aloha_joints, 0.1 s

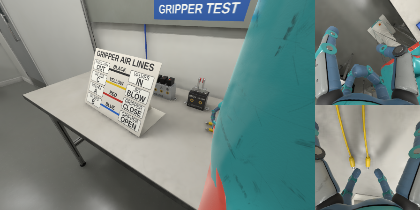R joints 25 97 -108 115 -7 -15 41, 113 -528 40, 14 4 -99, 47 87 10, 111, tips 0 -95 108, 95 0 109, 0 30 123, -30 0 123. L joints 113 32 -58 73 -69 115 -16, 415 47 606, 0 0 -100, 0 -100 0, 50, tips 0 32 123, 73 0 123, 0 -32 123, 17 0 79. Torso joints 659. Base. Head -57 35. Camera 123 -74 410, 44 -69 -58, -84 -54 0
[1.974, 0.552, -1.010, 1.266, -1.202, 2.006, -0.285, 0.40, 0.000, 0.032, 0.123, 0.073, 0.000, 0.123, 0.000, -0.032, 0.123, 0.017, 0.000, 0.079, 0.436, 1.694, -1.878, 2.001, -0.127, -0.265, 0.717, 0.88, 0.000, -0.095, 0.108, 0.095, 0.000, 0.109, 0.000, 0.030, 0.123, -0.030, 0.000, 0.123, 0.659, 0.000, 0.000, 0.000, -0.999, 0.618]

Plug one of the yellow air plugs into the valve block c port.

[1.974, 0.552, -1.010, 1.266, -1.203, 2.006, -0.285, 0.39, 0.000, 0.032, 0.123, 0.073, 0.000, 0.123, 0.000, -0.031, 0.123, 0.017, 0.000, 0.079, 0.426, 1.683, -1.870, 1.990, -0.134, -0.265, 0.726, 0.89, 0.000, -0.095, 0.108, 0.095, 0.000, 0.110, 0.000, 0.030, 0.123, -0.030, 0.000, 0.124, 0.659, 0.000, 0.000, 0.001, -0.998, 0.618]
